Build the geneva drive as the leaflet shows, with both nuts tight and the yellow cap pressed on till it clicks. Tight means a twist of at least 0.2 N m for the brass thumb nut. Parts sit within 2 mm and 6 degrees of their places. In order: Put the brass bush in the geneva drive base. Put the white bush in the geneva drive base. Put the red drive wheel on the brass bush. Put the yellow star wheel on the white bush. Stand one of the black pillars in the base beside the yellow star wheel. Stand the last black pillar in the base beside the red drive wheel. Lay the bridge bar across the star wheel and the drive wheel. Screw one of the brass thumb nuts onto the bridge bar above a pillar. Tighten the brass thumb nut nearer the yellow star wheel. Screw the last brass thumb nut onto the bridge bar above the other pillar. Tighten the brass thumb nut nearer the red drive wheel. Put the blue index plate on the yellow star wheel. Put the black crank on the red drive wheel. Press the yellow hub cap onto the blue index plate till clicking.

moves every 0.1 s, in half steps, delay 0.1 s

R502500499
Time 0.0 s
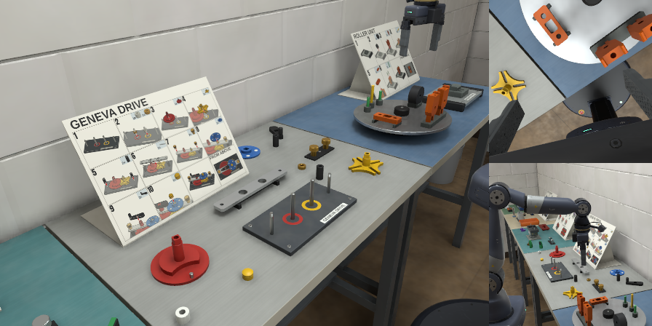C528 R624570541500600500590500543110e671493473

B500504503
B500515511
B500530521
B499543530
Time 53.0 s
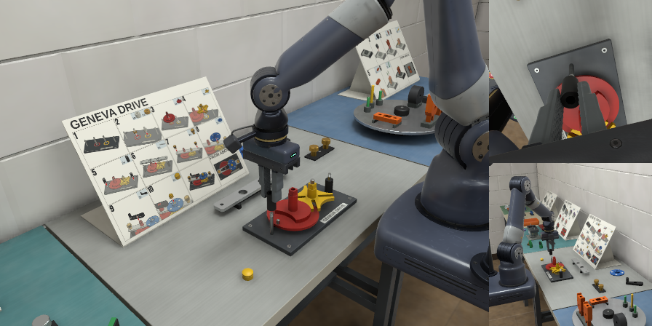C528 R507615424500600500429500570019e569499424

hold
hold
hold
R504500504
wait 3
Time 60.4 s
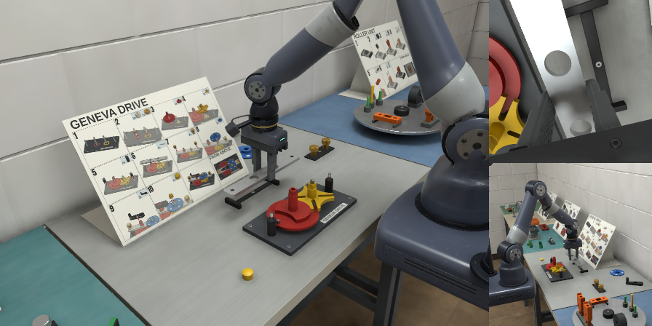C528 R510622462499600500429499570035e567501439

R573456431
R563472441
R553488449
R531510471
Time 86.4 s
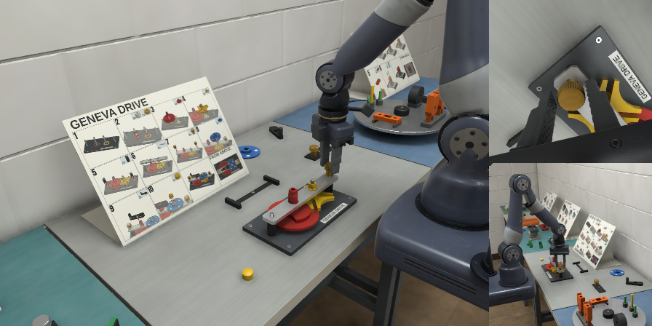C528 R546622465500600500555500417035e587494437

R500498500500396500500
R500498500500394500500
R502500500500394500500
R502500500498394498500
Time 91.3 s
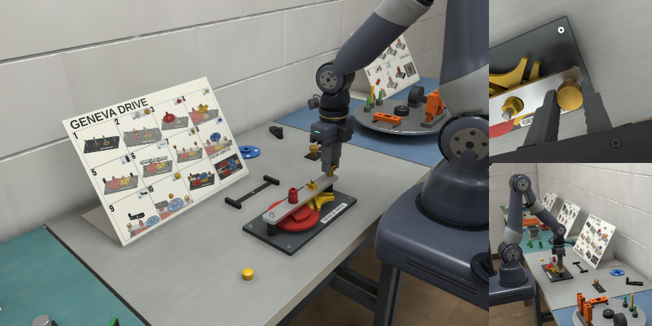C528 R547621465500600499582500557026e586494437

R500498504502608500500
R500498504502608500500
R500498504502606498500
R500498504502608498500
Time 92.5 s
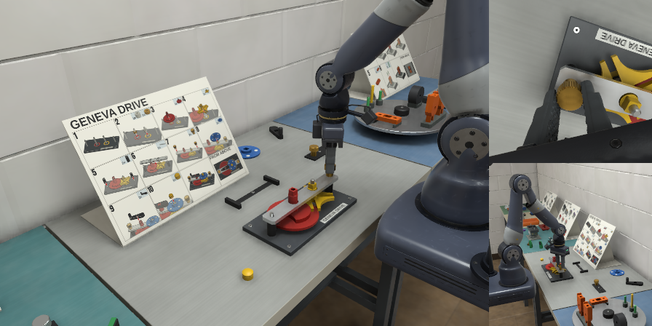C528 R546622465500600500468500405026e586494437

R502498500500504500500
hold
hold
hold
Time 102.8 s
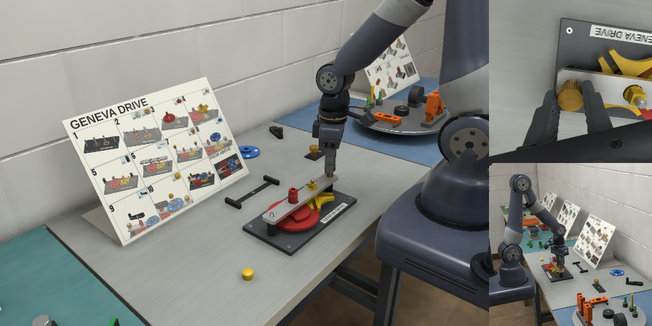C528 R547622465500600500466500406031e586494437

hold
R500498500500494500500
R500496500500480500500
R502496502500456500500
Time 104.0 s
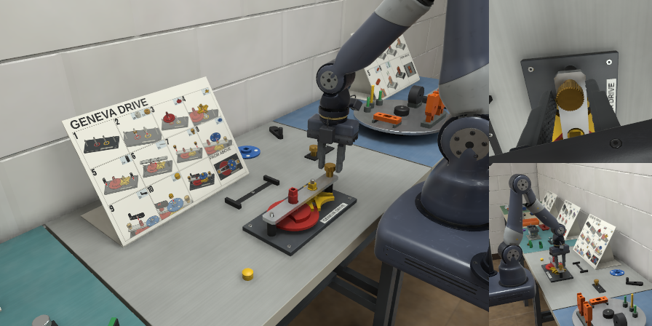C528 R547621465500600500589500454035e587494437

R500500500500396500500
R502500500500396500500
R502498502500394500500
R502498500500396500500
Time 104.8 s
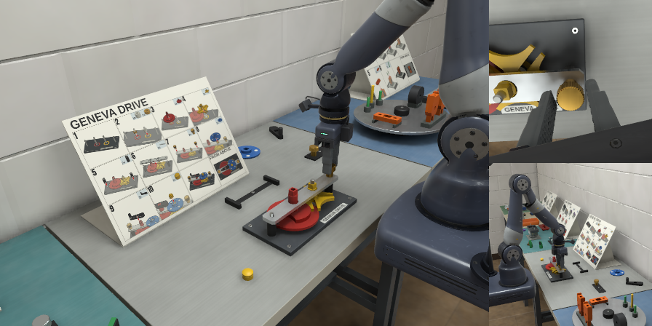C528 R547622465500600500544500590035e587494437

R500500500500394500500
R500498502500394500500
R502498502500396500500
R502500500500396500500
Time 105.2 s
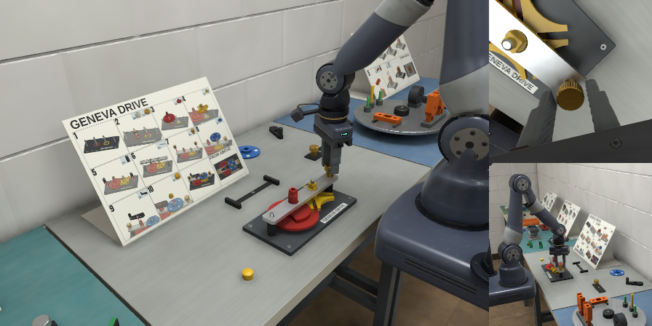C528 R547621465500600500466500594034e587494437

R502500500500394500500
R502500500500396500500
R500498500500396500500
R500498500500394498500
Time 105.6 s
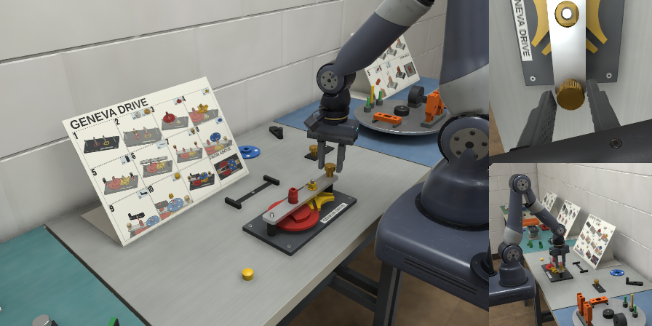C528 R547622465500600500405500532035e587494437

R502500500500396498500
R502500500498396500500
R502500500498394500500
R500500500500412500500
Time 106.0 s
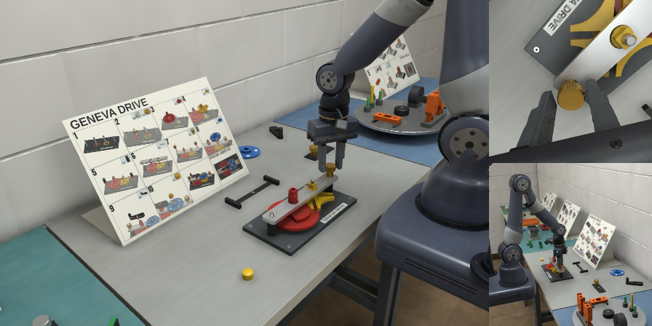C528 R547622465500600500407500463035e587494437

R500500500500452500500
hold
hold
R502498500500500500466
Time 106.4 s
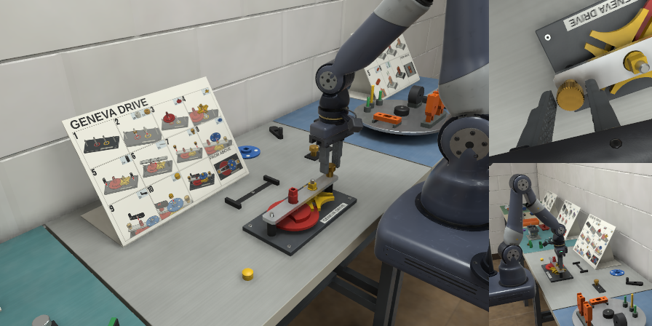C528 R547622465501600500423500436034e586494437

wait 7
R502502500
hold
hold
R502502500500546502500
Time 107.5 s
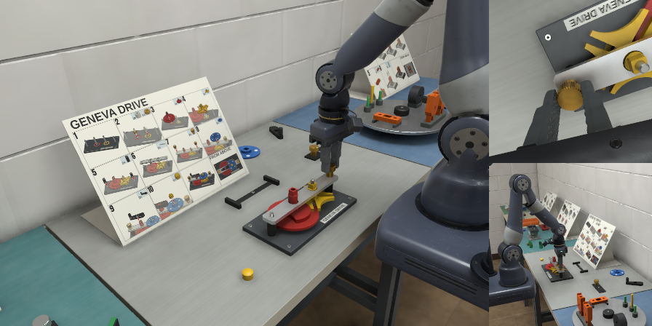C528 R547622465501600500423500436026e586494437

R502502500500592502500
R502502502500608500500
R502502502500610500500
R502502500500610500500
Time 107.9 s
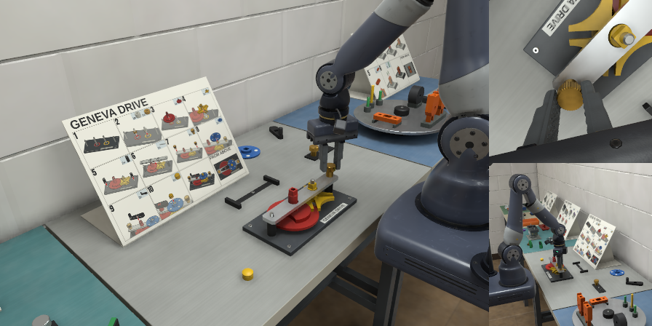C528 R547622465500600500401500485026e586494437

R502502500500610500500
R502502500500608500500
R502502502502610500500
R502502502502610500500
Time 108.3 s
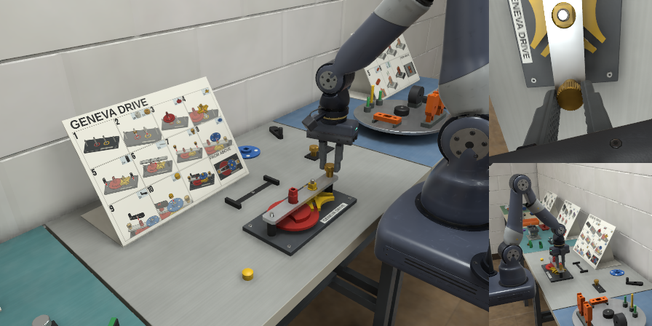C528 R547622465500600500422501562026e586494437

R502502500502608500500
R502502500502608500500
R502502500502608500500
R502502500502610502500
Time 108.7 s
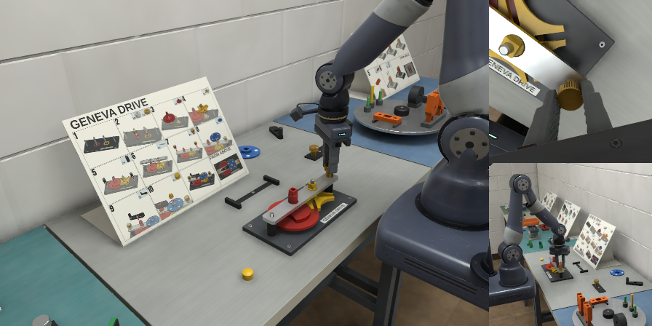C528 R547622465501600500492501600026e586494437

R502502500502610500500
R502502500502610500500
R502502500500608500500
R502502500500608500500
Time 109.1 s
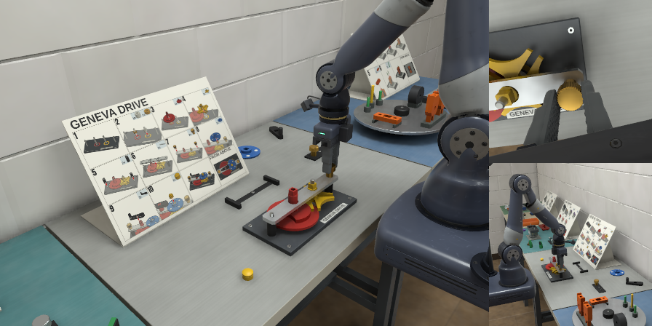C528 R547622465500600500568500573026e586494437

R502502500500610500500
R502502500500612500500
R502502500500610500500
R502502500500610500500
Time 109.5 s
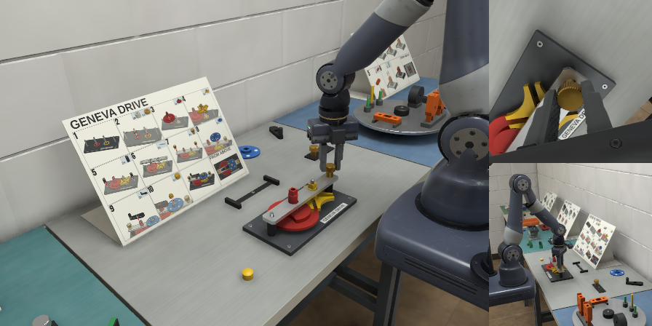C528 R547622465500600500599500489026e586494437

R502502500500606500500
R502502500500610500500
R502500500500608500500
R502500500500608500500
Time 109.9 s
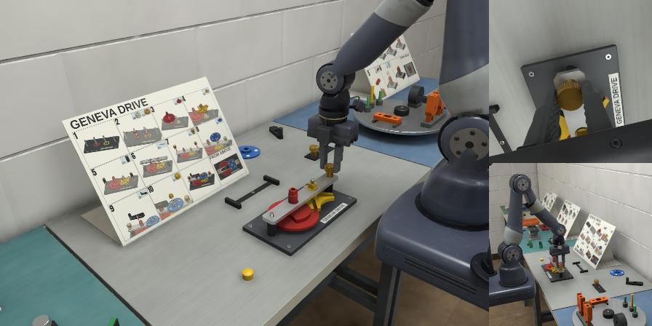C528 R547622465500600500568500427026e586494437

R502500500500608500500
R502500500500608500500
R502500500500602500500
R502500500500564500500
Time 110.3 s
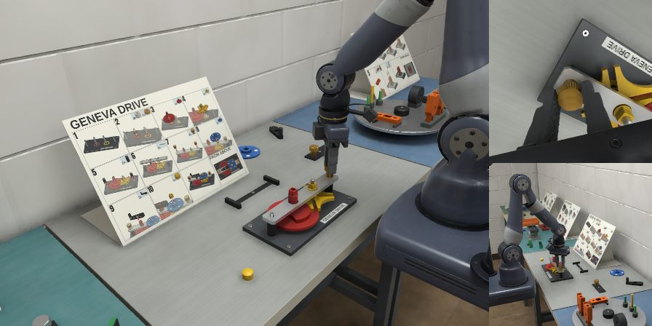C528 R547622465500600500483500401026e586494437

hold
hold
R502500500500500500500
hold
R502500500500500500510
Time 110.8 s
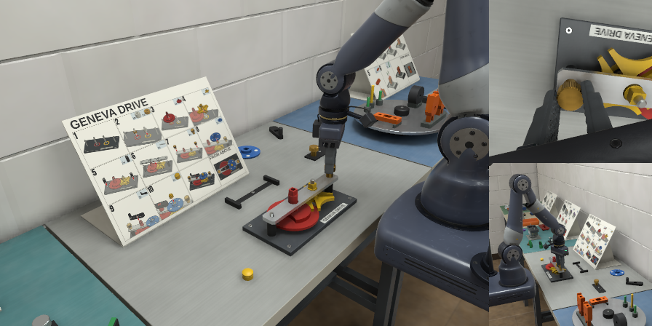C528 R547622465500600500465500406026e586494437

R502500500500500500509
hold
hold
R500500502500498500500
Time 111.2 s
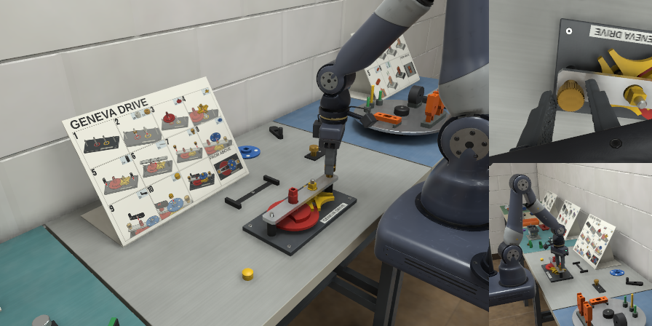C528 R547622465500600500465500406035e586494437

R500500502500484500500
R500502500500464500500
R502502500500436500500
R502500500500410500500
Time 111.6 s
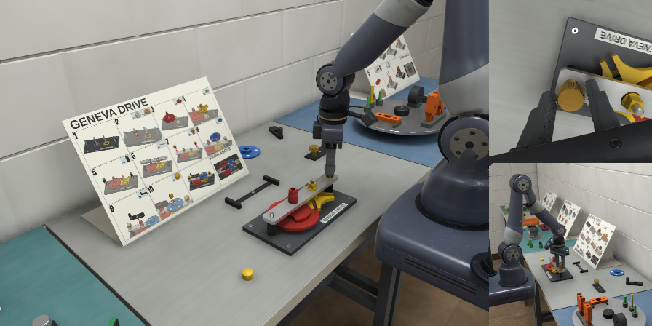C528 R547622465500600500485500401035e586494437

R502498500500400500500
R500498500500396500500
R500500500500396500500
R502500500500396500500
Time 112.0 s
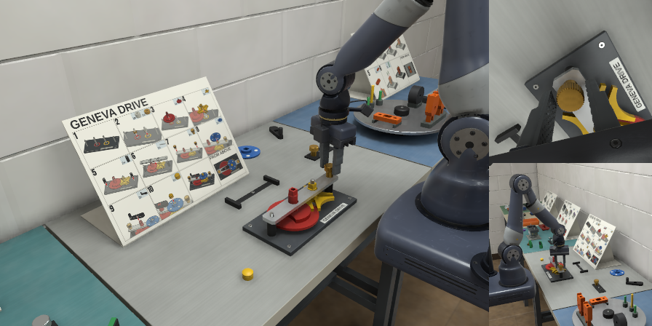C528 R547622465500600500556500417035e586494437

R502500500500396500500
R502500502500400500500
R500500500500400500500
R500498500498398500500
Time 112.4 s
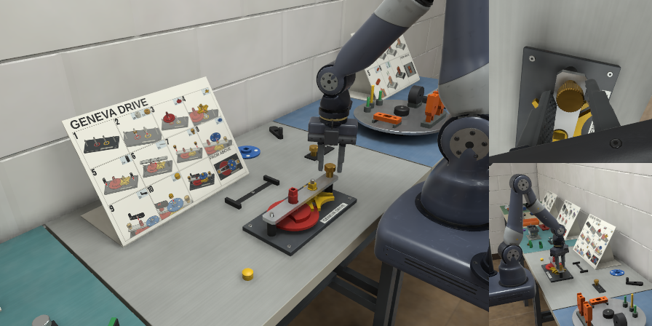C528 R547622465500600500598500481035e586494437

R502498500500396498500
R502500500500398500500
R500500500500398500500
R502500502500400500500
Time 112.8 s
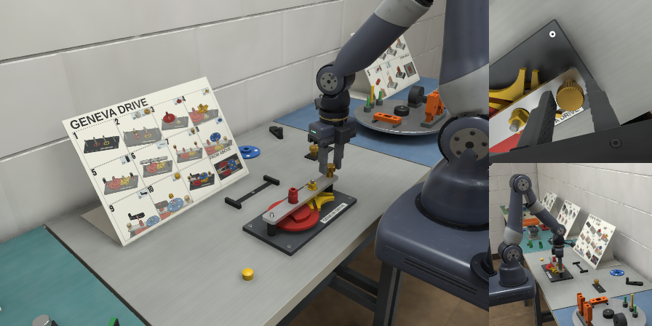C528 R547622465500600500583500556035e586494437

R502500500500398500500
R502500500500398500500
R500498500500398498500
R500498500500396498500
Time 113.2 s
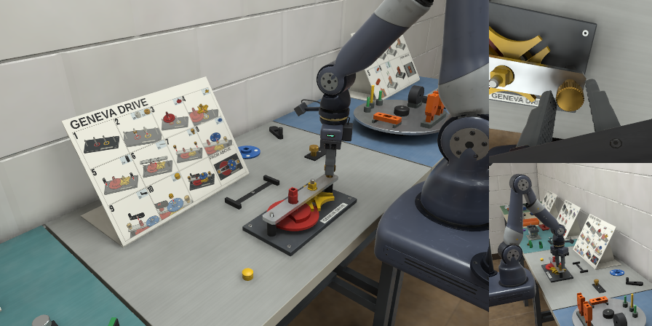C528 R547622465500600500511500599035e586494437

R500500500500396500500
R502500500500398500500
R502500500500398500500
R502500500498406500500
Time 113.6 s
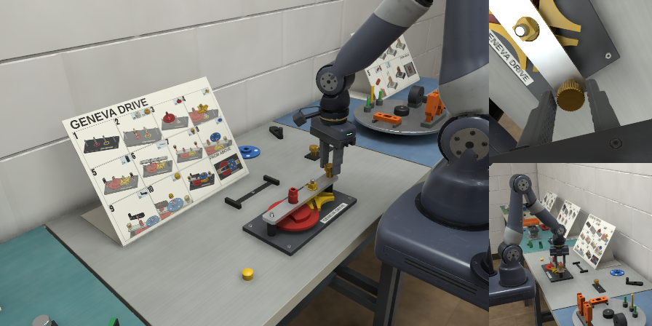C528 R547622465500600500437500577035e586494437

R502500502500442500500
hold
R500498500500498500500
R500498500500500500466
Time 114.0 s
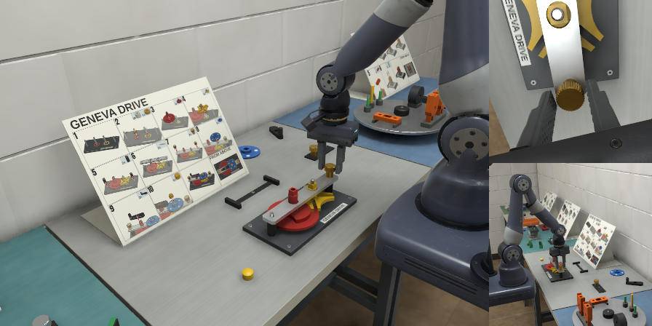C528 R547622465500600500419500558035e586494437

hold
R502500500
hold
hold
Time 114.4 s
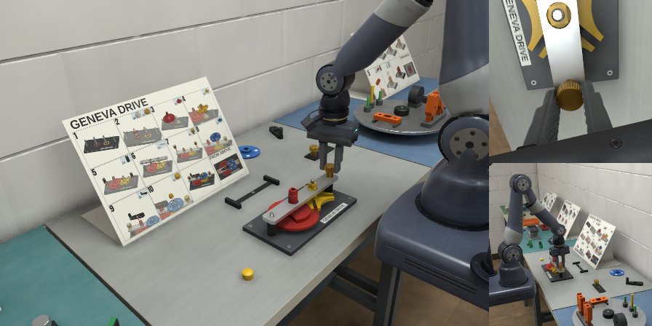C528 R547622465500600500419500558026e586494437

hold
R502500500500540500500
R502500500500580500500
R502500500500596500500
R502500500500594500500
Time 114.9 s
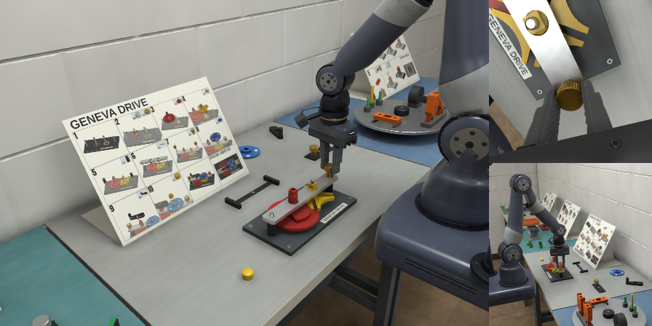C528 R547622465500600500456500590026e586494437

R502500500500594500500
R502500500500596500500
R502500500500594500500
R502500500500596500500
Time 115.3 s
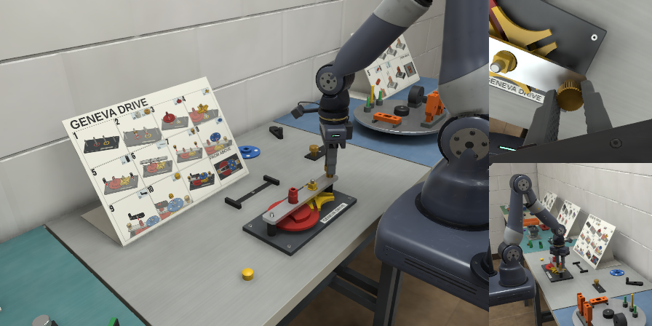C528 R547622465500600500526500597026e586494437

R502500500502594500500
R502500500502596500500
R502500502502594500500
R502500502500594500500
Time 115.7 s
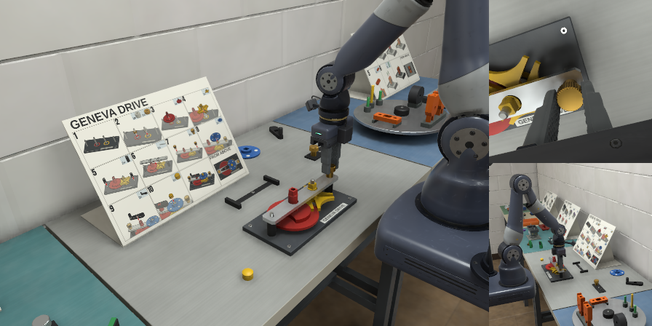C528 R547622465500600500583500555026e586494437

R502500502500584500500
R502500502502576500500
R502498502502564500500
R502498502500554500500
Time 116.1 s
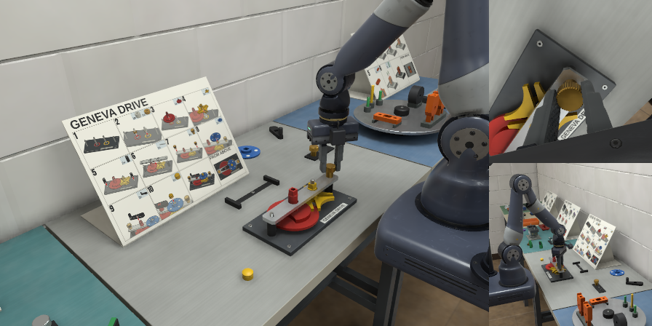C528 R547622465500600500600500507026e586494437

R502498502500546500500
R502500500500538500500
R502500500500524500500
hold
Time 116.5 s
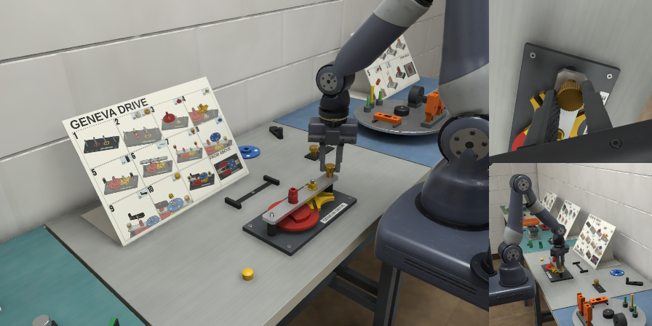C528 R547622465500600500597500476026e586494437

hold
R502500502500504500514
hold
hold
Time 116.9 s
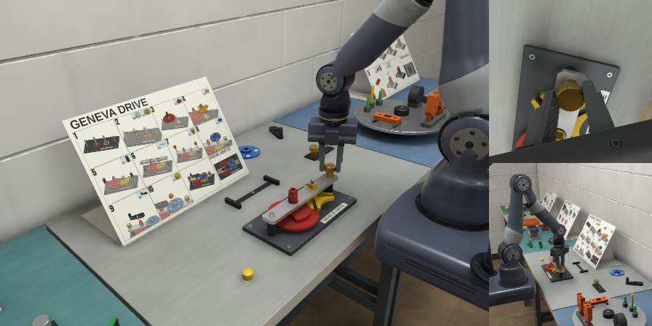C528 R547622465500600500597500475033e586494437

hold
hold
hold
R502474504500498500508
R502452512500492500500
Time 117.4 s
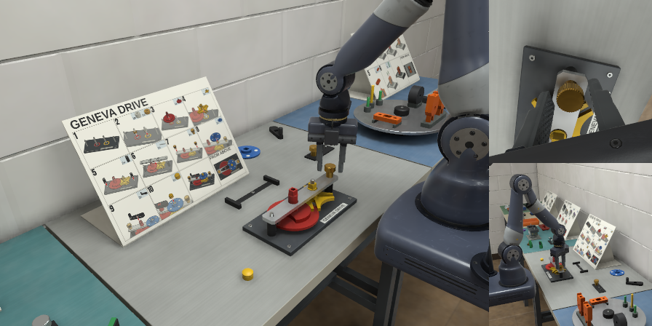C528 R547622465500600500597500474040e586494437

R503458540500472500500
R503474568500452500500
R502488578500440498500
R502496578500436498500
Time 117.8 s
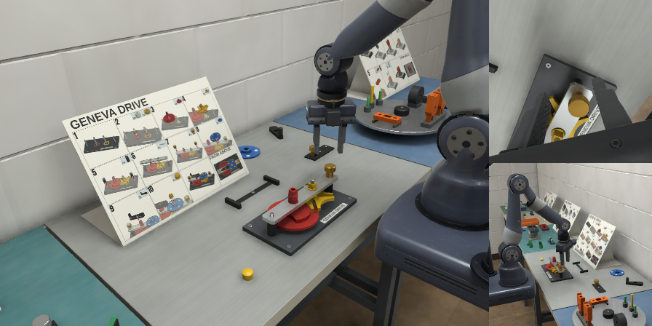C528 R547614478500600500600500507048e589494438

R502500578500436500500
R505502574500438500500
R505504574502436500500
R503506576502436500500
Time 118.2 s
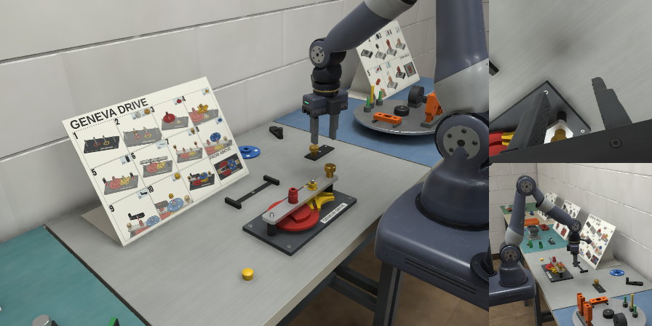C528 R547614495500600500585500553048e586497448

R503510574500436500500
R503512574500436500500
R503518572502436500500
R505524570502438500500
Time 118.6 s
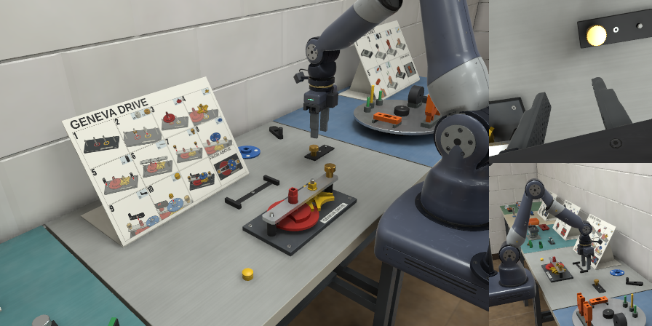C528 R547616509500600500555500583048e583500456

R505534562500444500500
R503542550500452500500
R501544530502470500500
R500536510502488500500
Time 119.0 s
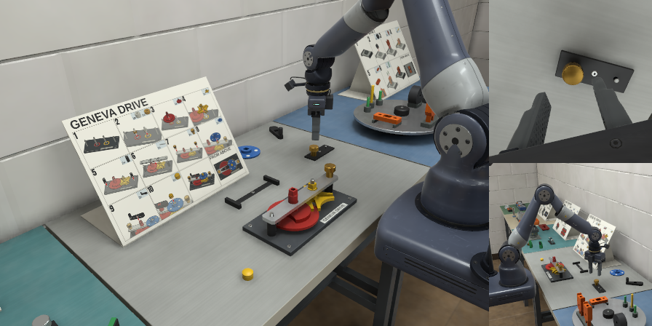C528 R547625522500600499519501598048e579507468

R502518500
hold
hold
hold
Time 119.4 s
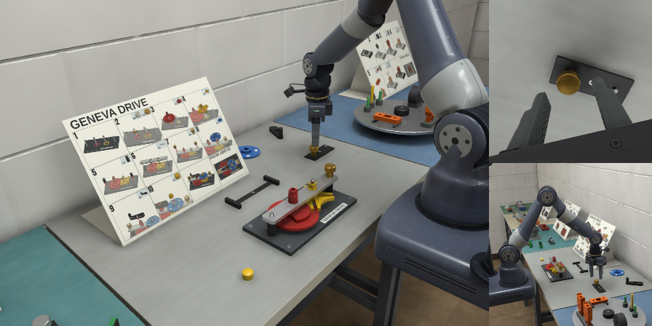C528 R547628522500600500517500599048e578510471

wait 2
R498518498
R496534496500498500500
R498534498
R500524498
